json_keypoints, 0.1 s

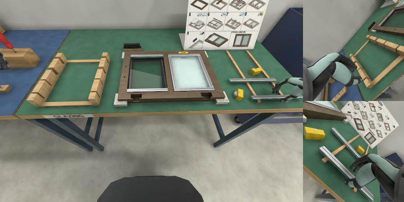R 472 -543 29, -1 1 -100, 100 1 -1, 30, tips 13 18 104, 18 61 105, 3 61 105. L 443 402 204, 0 0 -100, -100 0 0, 24, tips 13 -21 105, 17 -58 105, 3 -58 105. Base. Camera 183 -3 430, 56 -2 -83, -3 -100 1
{"right": {"points": [472.6, -544.7, 148.6, 446.5, -543.3, 28.8, 496.8, -542.9, 28.4], "thumb": [12.6, 17.9, 104.4], "index": [18.2, 60.7, 105.4], "middle": [3.0, 60.8, 105.1]}, "left": {"points": [443.2, 401.8, 323.7, 421.1, 401.8, 203.7, 465.3, 401.8, 203.7], "thumb": [12.5, -21.0, 104.5], "index": [17.2, -58.0, 105.3], "middle": [3.4, -57.7, 105.2]}, "base": [0.0, 0.0, 0.000]}

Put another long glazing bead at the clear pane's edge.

{"right": {"points": [472.8, -543.2, 142.8, 451.8, -542.8, 23.2, 489.4, -542.4, 22.5], "thumb": [12.6, 26.9, 104.4], "index": [18.2, 51.6, 105.4], "middle": [3.0, 52.8, 105.1]}, "left": {"points": [443.0, 401.9, 323.8, 421.0, 401.8, 203.8, 465.0, 401.8, 203.8], "thumb": [12.6, -20.9, 104.5], "index": [17.2, -57.9, 105.3], "middle": [3.4, -58.3, 105.1]}, "base": [-0.1, 0.2, 0.000]}
